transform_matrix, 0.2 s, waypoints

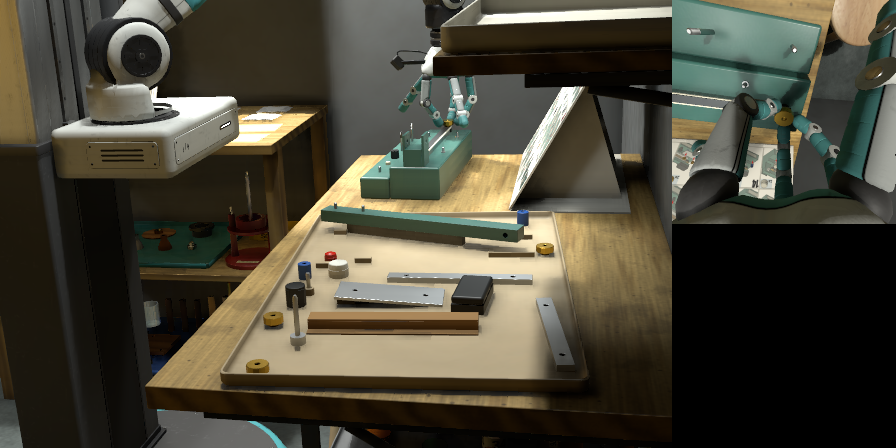R 519 473 87, 0 0 -100, 75 66 0, 23, tips 0 -19 147, 113 -37 129, 11 16 147, -12 17 147, -110 -35 132. Base. Camera 764 -1410 438, -24 93 -29, 97 24 -6
matrix: -0.656 0.754 0.000 0.519 0.754 0.656 -0.001 0.473 -0.001 -0.001 -1.000 0.087; gripper: 0.023; thumb: 0.000 -0.019 0.147; index: 0.113 -0.037 0.129; middle: 0.011 0.016 0.147; ring: -0.012 0.017 0.147; little: -0.110 -0.035 0.132
base: 0.000 0.000 0.000

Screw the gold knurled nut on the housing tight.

gripper: 0.007; thumb: 0.000 -0.017 0.146; index: 0.112 -0.037 0.129; middle: 0.010 0.015 0.146; ring: -0.011 0.016 0.146; little: -0.114 -0.037 0.128
